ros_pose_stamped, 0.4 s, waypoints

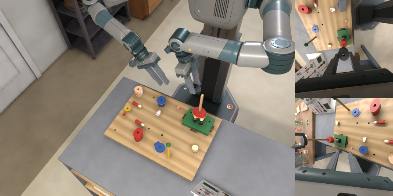R 497 -80 1078, 0 61 -79, 0 -79 -61, 36. L 518 94 1167, 0 31 -95, -100 0 0, 42. Base. Camera 1194 330 2101, -46 -34 -82, -51 86 -7
right_pose: {position: {x: 0.4972, y: -0.0797, z: 1.0778}, orientation: {x: -0.946, y: 0.000, z: -0.002, w: 0.325}}
right_gripper: {position: 0.0364}
left_pose: {position: {x: 0.5184, y: 0.0938, z: 1.1674}, orientation: {x: -0.700, y: 0.697, z: 0.111, w: 0.111}}
left_gripper: {position: 0.0424}
base: {forward: 0.0000, left: 0.0000, turn_left: 0.000}

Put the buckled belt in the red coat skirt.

right_pose: {position: {x: 0.4970, y: -0.0795, z: 1.0779}, orientation: {x: -0.946, y: 0.000, z: -0.002, w: 0.325}}
left_pose: {position: {x: 0.5168, y: 0.1080, z: 1.1635}, orientation: {x: -0.701, y: 0.696, z: 0.111, w: 0.111}}
left_gripper: {position: 0.0323}
base: {forward: -0.0001, left: -0.0001, turn_left: 0.000}
